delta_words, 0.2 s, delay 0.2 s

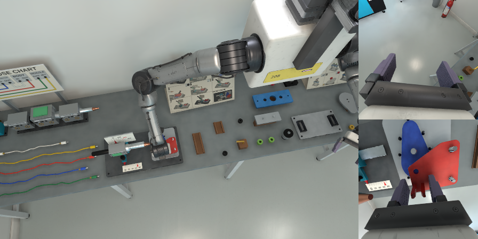R -106 1284 416, -4 96 26, 98 -1 18, 46. L 741 1091 326, -44 56 -70, -82 6 57, 94. Base. Camera 1411, -1 91 42, 100 1 0

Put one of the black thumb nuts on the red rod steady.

R right 1 up 34 near 7 L right 0 B500500500
